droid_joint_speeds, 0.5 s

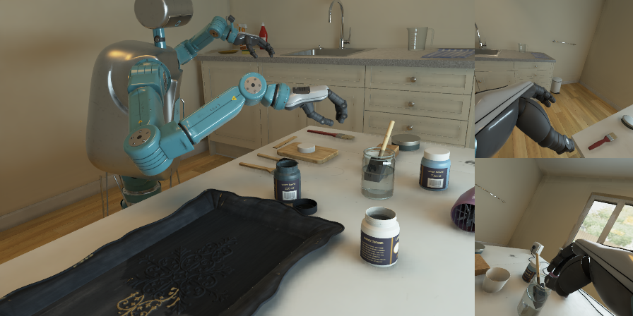R joints 15 65 19 115 44 -49 44, 596 -463 954, 60 12 -79, 78 -30 54, 9, tips 16 38 121, 21 59 124, 4 64 124. L joints 105 83 -59 137 68 -71 114, 518 271 1057, 47 -60 -65, -79 -62 0, 80, tips 15 0 125, 21 -94 125, 4 -95 126. Torso joints 156. Camera 311 -1422 1220, 4 94 -34, 100 -7 -7

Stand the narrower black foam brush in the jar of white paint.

[0.94, 0.06, -1.13, 0.25, 0.16, -0.40, -0.31, 0.75, 0.000, 0.000, 0.000, 0.000, 0.000, -0.002, 0.000, 0.000, 0.000, 0.01, 0.04, 0.02, 0.01, 0.00, -0.02, 0.02, 0.17, 0.000, 0.000, 0.000, 0.000, 0.000, 0.000, 0.000, 0.000, 0.000, 0.000]
